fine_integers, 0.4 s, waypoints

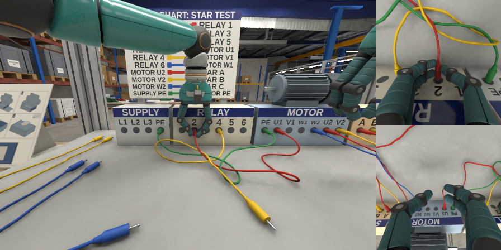R 441 -310 149, 22 -1 -97, 0 100 -1, 22, tips 0 -20 146, 12 19 147, -12 19 147. L 590 -21 60, 9 0 -100, 3 100 0, 6, tips 0 12 145, 12 -10 146, -12 -12 146. Base. Head 0 15. Camera 199 0 184, 97 0 -26, 0 -100 0
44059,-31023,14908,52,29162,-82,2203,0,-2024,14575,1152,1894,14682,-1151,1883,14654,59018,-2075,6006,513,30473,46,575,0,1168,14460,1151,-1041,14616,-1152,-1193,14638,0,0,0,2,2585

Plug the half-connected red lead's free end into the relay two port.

44041,-31005,14893,51,29160,-80,2205,0,-2105,14567,1152,1988,14684,-1152,1977,14682,60095,-2101,6071,504,30462,43,0,0,-1127,13261,1151,751,13716,-1151,813,13741,4,4,2,7,2582
